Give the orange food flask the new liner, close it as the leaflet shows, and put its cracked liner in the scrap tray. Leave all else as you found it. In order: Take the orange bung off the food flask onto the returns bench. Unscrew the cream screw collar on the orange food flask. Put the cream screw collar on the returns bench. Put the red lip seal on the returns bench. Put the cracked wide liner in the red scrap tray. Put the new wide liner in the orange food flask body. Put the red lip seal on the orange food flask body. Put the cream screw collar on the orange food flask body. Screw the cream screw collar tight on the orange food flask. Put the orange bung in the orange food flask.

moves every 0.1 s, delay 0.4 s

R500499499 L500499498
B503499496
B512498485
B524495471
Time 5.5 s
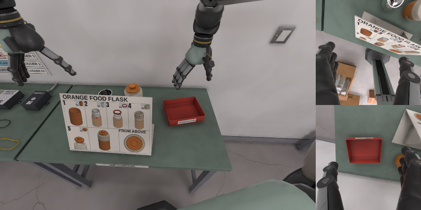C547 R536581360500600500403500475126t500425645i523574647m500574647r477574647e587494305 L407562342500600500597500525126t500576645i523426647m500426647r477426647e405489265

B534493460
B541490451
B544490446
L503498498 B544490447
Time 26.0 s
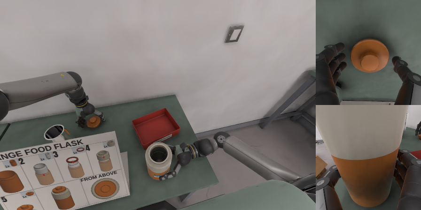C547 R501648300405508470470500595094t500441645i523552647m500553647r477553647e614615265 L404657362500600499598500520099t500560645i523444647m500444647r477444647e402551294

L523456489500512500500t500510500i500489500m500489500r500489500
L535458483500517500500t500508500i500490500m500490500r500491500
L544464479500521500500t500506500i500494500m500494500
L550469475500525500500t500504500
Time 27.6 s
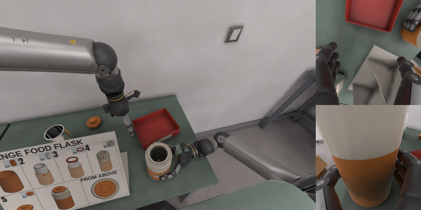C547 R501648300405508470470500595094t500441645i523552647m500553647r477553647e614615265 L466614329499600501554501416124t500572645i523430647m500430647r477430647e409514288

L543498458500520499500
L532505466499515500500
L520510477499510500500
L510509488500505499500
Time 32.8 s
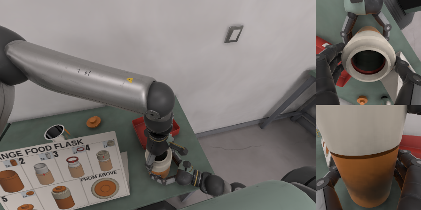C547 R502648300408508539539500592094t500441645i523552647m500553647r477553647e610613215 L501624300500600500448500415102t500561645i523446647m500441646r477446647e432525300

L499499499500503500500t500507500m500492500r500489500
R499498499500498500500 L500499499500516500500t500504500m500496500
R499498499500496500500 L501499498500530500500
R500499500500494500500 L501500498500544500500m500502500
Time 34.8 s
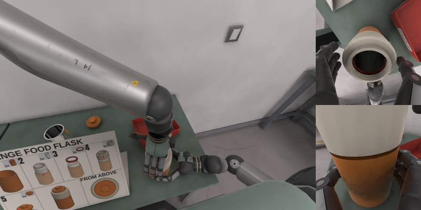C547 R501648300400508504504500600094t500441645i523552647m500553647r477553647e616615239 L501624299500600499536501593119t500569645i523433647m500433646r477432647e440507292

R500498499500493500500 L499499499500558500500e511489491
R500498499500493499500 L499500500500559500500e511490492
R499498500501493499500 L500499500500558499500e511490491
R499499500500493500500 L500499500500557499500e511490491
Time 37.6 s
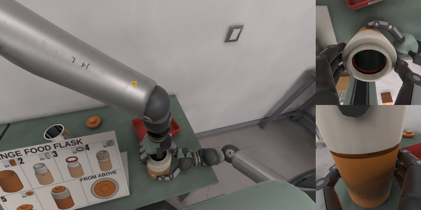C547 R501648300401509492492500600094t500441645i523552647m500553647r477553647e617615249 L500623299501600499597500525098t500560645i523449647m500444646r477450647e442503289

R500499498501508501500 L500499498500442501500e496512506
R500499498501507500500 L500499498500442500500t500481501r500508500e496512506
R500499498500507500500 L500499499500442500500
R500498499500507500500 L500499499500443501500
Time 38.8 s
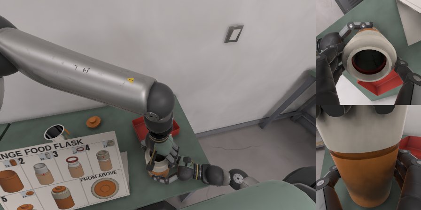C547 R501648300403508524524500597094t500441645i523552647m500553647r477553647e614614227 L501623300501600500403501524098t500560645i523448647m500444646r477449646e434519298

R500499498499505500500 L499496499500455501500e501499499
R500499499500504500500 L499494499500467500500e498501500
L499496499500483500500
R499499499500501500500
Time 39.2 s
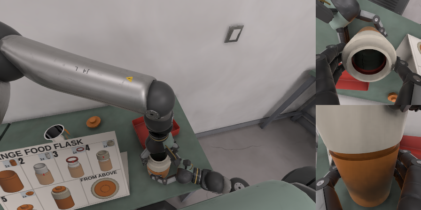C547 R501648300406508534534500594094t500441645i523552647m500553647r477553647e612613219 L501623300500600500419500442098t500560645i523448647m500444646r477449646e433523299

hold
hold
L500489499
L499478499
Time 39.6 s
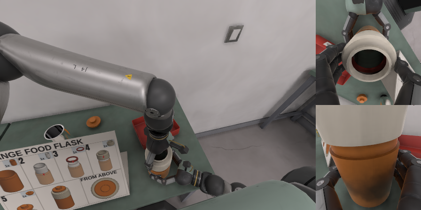C547 R501648300408508539539500592094t500441645i523552647m500553647r477553647e610613215 L501622300500600500448500415098t500560645i523448647m500444646r477449646e432523299

L499471499e496479491
R499499498 L499471499e499471486
L500480499e500477489
hold
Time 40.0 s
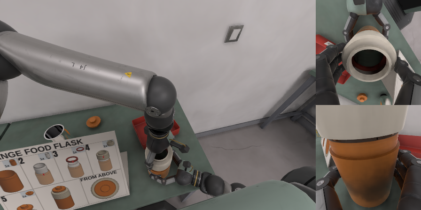C547 R501648300408508539539500592094t500441645i523552647m500553647r477553647e609613215 L501619300500600500448500415098t500560645i523448647m500444646r477449646e432522299

L499499499
hold
L499499501
L498497512
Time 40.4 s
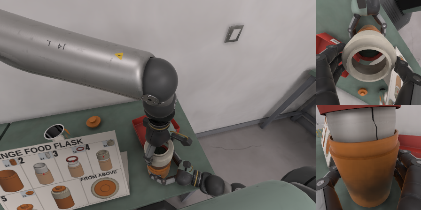C547 R501648300408508539539500592094t500441645i523552647m500553647r477553647e609613215 L501609300500600500448500415098t500560645i523448647m500444646r477449646e432512295

L496496527
L492495542500501500500
L486496553500502500500e500499499
L479499556500502500500e499499500
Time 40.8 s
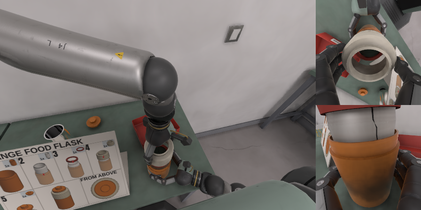C547 R501648300408508539539500592094t500441645i523552647m500553647r477553647e610613215 L501609301500600500448500415098t500560645i523448647m500444646r477449646e432512294

L473502554501502500500e498503502
L467508548501502500500e494508503
L461514543501503500500e490511503
L455518534501503500500e483511502
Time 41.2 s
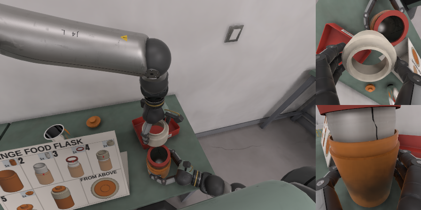C547 R501648300408508539539500592094t500441645i523552647m500553647r477553647e609613215 L496608321500600499446499416098t500560645i523448647m500444646r477449646e431512294

L449521525501502500500e477511501
L447524513501502500500e471512498
L445527504501503500500e466513496
L446530496e464514494
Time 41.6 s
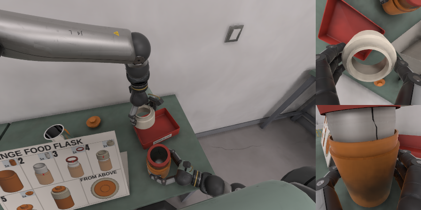C547 R501648300408508539539500592094t500441645i523552647m500553647r477553647e609613214 L481612342500600499443499418098t500560645i523448647m500444646r477449646e429514295

L447533492500502500500e464515492
L450536487500502500500e464521491
L453537485501502500500e462527490
L460537483501502500500e467527490
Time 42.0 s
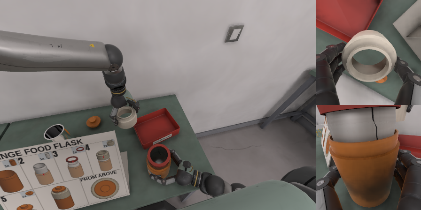C547 R501648300408508539539500592094t500441645i523552647m500553647r477553647e610613214 L458624347500600500440500420098t500560645i523448647m500444646r477449646e417520295

L468535483e472530491
L481529489500501500500e484527496
L493522496t500486501i500507500m500510500r500506500
L499513499t500495501i500502500m500503500r500502500
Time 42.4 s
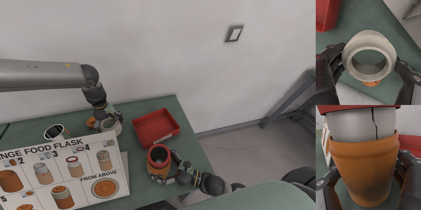C547 R502648300408508539539500592094t500441645i523552647m500553647r477553647e610613214 L437640342500600500437500422098t500560645i523448647m500444646r477449646e400529290

L501505499t500501500i500499500m500499500r500499500
hold
Lt500501500i500499500m500499500r500499500
Li500499500m500499500r500499500
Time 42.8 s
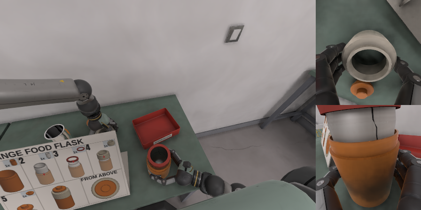C547 R502648300408508539539500592094t500441645i523552647m500553647r477553647e610613214 L430653338500600500436500423099t500560645i523448647m500444646r477449646e393539288

Lt500503500i500497500m500497500r500497500
Lt500506500i500491500m500494500r500491500
Lt500507500i500489500m500492500r500487500
Lt500507500i500489500m500491500r500488500
Lt500503500m500495500
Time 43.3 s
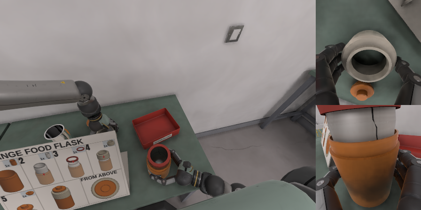C547 R502648300408508539539500592094t500441645i523552647m500553647r477553647e610613214 L430653339500600500436500423103t500562645i523446646m500441646r477447646e393540288

Lm500499500
hold
hold
hold
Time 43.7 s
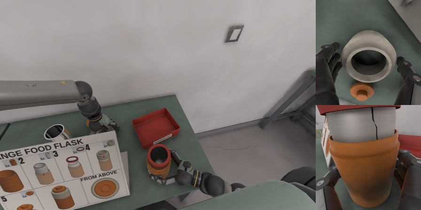C547 R502648300408508539539500592094t500441645i523552647m500553647r477553647e610613214 L430653338500600500436500423119t500569644i523435647m500432646r477434646e393540289

L501484499
L504470500t500496500i500502500m500503500r500503500
L515463502500501500500t500497500i500501500m500502500r500501500
L529463502500502500500t500492502i500503501m500504501r500504501
L544468502500503500500t500499500i500501500r500502500e526481512
L555474499499504500500t500499501e534484515
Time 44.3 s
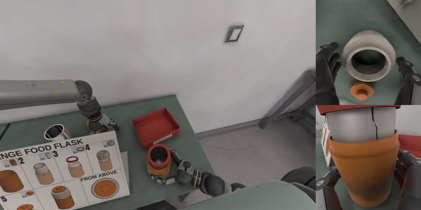C547 R502648300408508539539500592094t500441645i523552647m500553647r477553647e610613214 L430651338500600500436500423119t500569644i523433647m500433646r477433646e392539288

L560478493500506501500t500494502i500504501m500505501r500505501e536488515
L559480487500506500500t500501500i500500499m500500499r500501500e534490513
L555478482500506500500t500499500i500501500m500501500r500502500e531488510
L552478477500506500500t500494500i500503500m500502500r500504500e529488507
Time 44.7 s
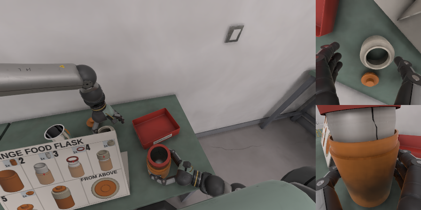C547 R502648300408508539539500592094t500441645i523552647m500553647r477553647e610613215 L442636340501600500434501425111t500564645i523435647m500436647r477436647e398531290

L548479471500506500500t500501499i500501500m500499500r500499500e526488504
L546479465500506499500e524488502
L542481459500506499500e522489501
L538483454499506500500e521490501
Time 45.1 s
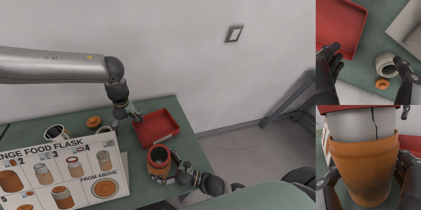C547 R502648300408508539539500592094t500441645i523552647m500553647r477553647e610613214 L467627335500600500428500431108t500564646i523436647m500438647r477438647e412525295

L534486451499505500500i500499500e521491501
L529491452500504500500e519494501
L519500463500503499500e515500502
L510507476e509505503
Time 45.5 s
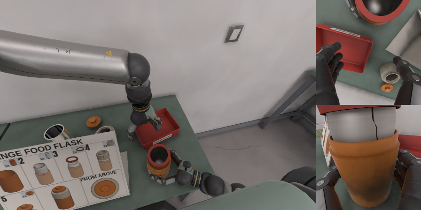C547 R501648300408508539539500592094t500441645i523552647m500553647r477553647e610613214 L488618321500600501422500438108t500563645i523438647m500438647r477438647e423519296

L504506488
hold
hold
hold
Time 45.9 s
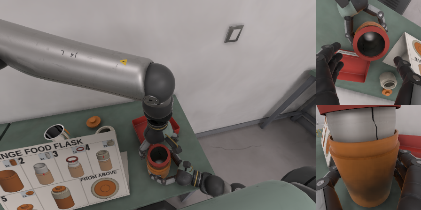C547 R501648300408508539539500592094t500441645i523552647m500553647r477553647e609613215 L500615303500600501418500443109t500564645i523437647m500438647r477438647e431517297

L499506499t500498500i500501500m500501500r500501500
L499512499t500494500i500505500m500505500r500504500
L499513499t500491500i500508500m500508500r500508500
L499510499t500489500i500510500m500511500r500510500
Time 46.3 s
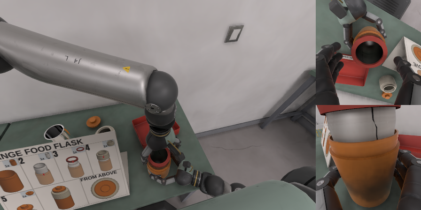C547 R501648300408508539539500592094t500441645i523552647m500553647r477553647e610613215 L502616300500600500418500443109t500564645i523437647m500438647r477438647e433518298

L498506499i500511500m500511500r500511500
Lt500493500i500511500m500511500r500511500
Lt500495500i500504500m500505500r500504500
Lt500506500i500504500m500499500r500504500
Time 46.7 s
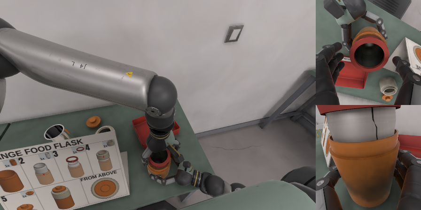C547 R501648300408508539539500592094t500441645i523552647m500553647r477553647e609613215 L502620300500600500418500443101t500560645i523441647m500442647r477441647e433521299

L500499499t500502500i500501500m500501500r500501500
Lt500496501i500503500m500505500r500503500
L500498498t500486500i500508500m500510500r500508500
L499494498t500484500i500509500m500511500r500509500
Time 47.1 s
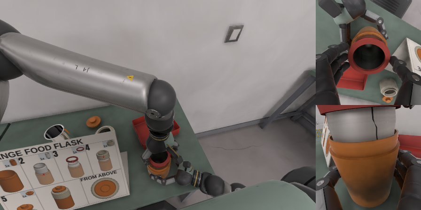C547 R501648300408508539539500592094t500441645i523552647m500553647r477553647e610613215 L501622300500600500418500443085t500553645i523452647m500451647r477453647e433522299

L499489499t500485499i500509499m500512499r500508499
L498486499m500513499r500508499
L498485499
Rt500537499 L499489499t500485500i500505500m500512500
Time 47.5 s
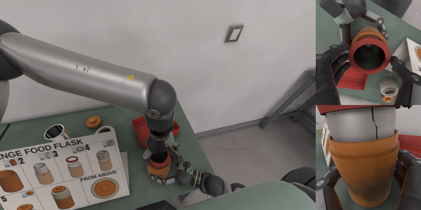C547 R501648300408508539539500592094t500441645i523552647m500553647r477553647e609613215 L501622300500600500418500443084t500553646i523455647m500452647r477455647e433522299

L499496499500501501500t500485500r500506500
hold
L500500499500500500500t500486500i500504500m500511500
L499499501
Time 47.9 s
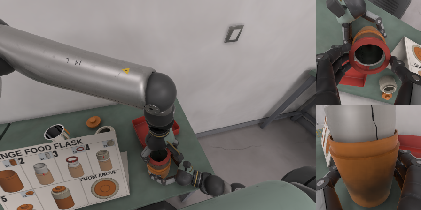C547 R501648300408508539539500592094t500441645i523552647m500553647r477553647e609613215 L501617300501600500418500443082t500553645i523458646m500453646r477458647e432519298

L493497511
L487496523
L481499536e487498497
L476502544e487500497
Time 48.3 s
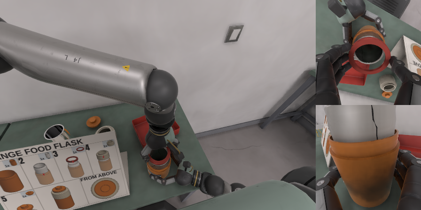C547 R501648300408508539539500592094t500441645i523552647m500553647r477553647e609613215 L501616300500600500418500443082t500553645i523458647m500453647r477457647e432518298

L471504548e487503499
L468507549e488506500
L466510547e489508501
L464513544e491510502
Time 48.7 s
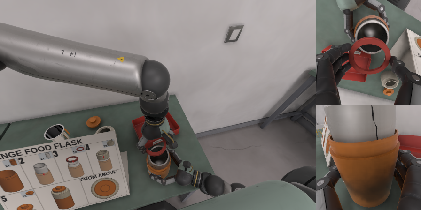C547 R501648300408508539539500592094t500441645i523552647m500553647r477553647e609613215 L496615310500600500418500443082t500553645i523458647m500453647r477457647e428518297

L463517543e493512503
L462521542e496515505
L464523538e499517506
L464526536e501520506
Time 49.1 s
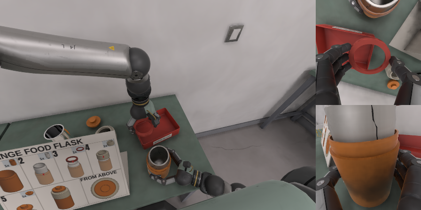C547 R501648300408508539539500592094t500441645i523552647m500553647r477553647e610613214 L483618331500600499418500443082t500553645i523458647m500453647r477457647e423520297

L463529534e503524507
L462532533e505527508
L464534532e507533508
L465536530e510542509
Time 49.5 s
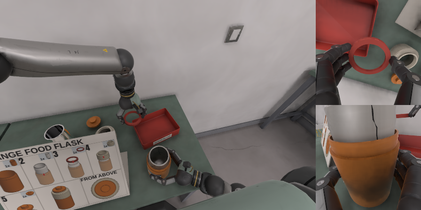C547 R502648300408508539539500592094t500441645i523552647m500553647r477553647e610613214 L467628350500600499418500443082t500553645i523458647m500453647r477457647e421527299

L470536523e512545507
L475535516e515543504
L485529508e514535502
L493520502t500490501i500504500m500508500r500505500e509523500
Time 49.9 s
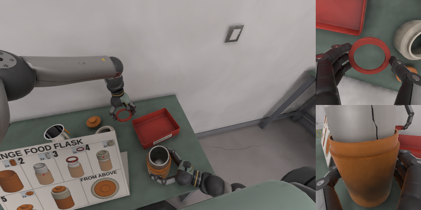C547 R502648300408508539539500592094t500441645i523552647m500553647r477553647e610612214 L450642365500600499418500443082t500553645i523458647m500453647r477457647e424538302

L498512498t500497500i500501500m500503500r500502500e504513500
L499505498t500501500i500499500m500499500r500499500
hold
Li500498500m500499500r500498500
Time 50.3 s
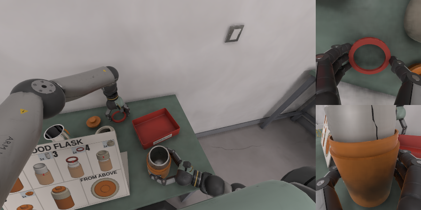C547 R502648300408508539539500592094t500441645i523552647m500553647r477553647e610612214 L440657373500600499418500443082t500553645i523458647m500453647r477457647e430556304

L500503498t500501500m500499500
Lt500503500i500496500m500496500r500496500
Lt500506500i500489500m500492500r500489500
Lt500508500i500481500m500487500r500482500
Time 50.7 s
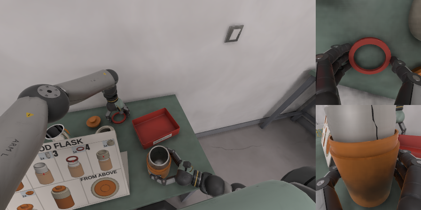C547 R502648300408508539539500592094t500441645i523552647m500553647r477553647e610613215 L439659374501600500418501443085t500555645i523458646m500452646r477457646e429559304

Lt500509500i500476499m500483499r500479499
Lt500506500i500478498m500486499r500480498
Lt500504500i500484498m500497500r500486498
Lt500503500i500495499m500503500
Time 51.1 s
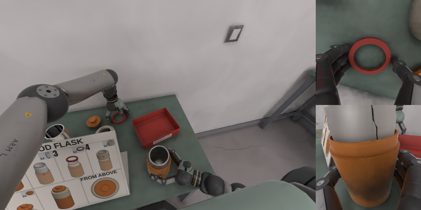C547 R501648300408508539539500592094t500441645i523552647m500553647r477553647e610613215 L439659374501600501417501443090t500557645i523456646m500450646r477455646e429559304

L501496496t500501500i500506501m500506501r500504501
L501483496t500498500i500504502m500504501r500504502
L506469493i500507502m500503501r500508502
L519461485i500503501r500503501
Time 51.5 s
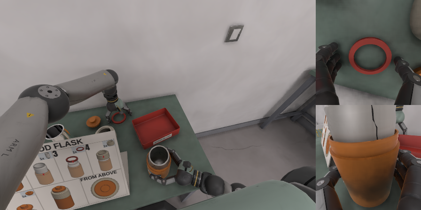C547 R501648300408508539539500592094t500441645i523552647m500553647r477553647e610612214 L439660374500600500418500443113t500564645i523431645m500434646r477432645e430559304

L529461477t500495502i500505501m500504501r500505501
L534463472t500501500i500501500m500500499r500502500
L535466468t500501500m500499500r500501500e490474495
L536467464t500496500i500503500m500502500r500503500e493473494
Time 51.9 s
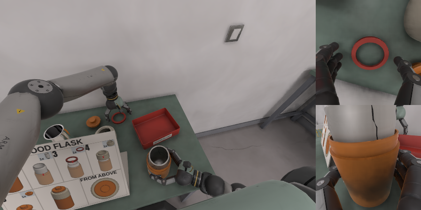C547 R502647300408508539539500592094t500441645i523552647m500553647r477553647e610612214 L441653372500600500418500443108t500564645i523434646m500438647r477434646e427553303

L537469462t500500499i500501500m500499500r500501500e498471494
L537474460t500497500i500501500m500502500r500502500e503473495
L537476460t500502500m500499500e507473495
L536479458m500499500e507479495
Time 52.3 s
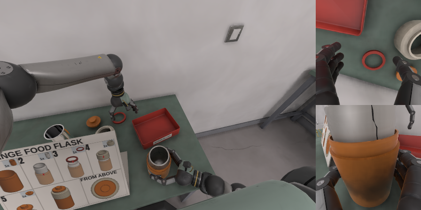C547 R502648300408508539539500592094t500441645i523552647m500553647r477553647e610612214 L455637361500600501418500443105t500563645i523437647m500440647r477438647e419541301

L535479455e507483496
L534480453e511478495
L534483452e515479496
L533486450e514487498
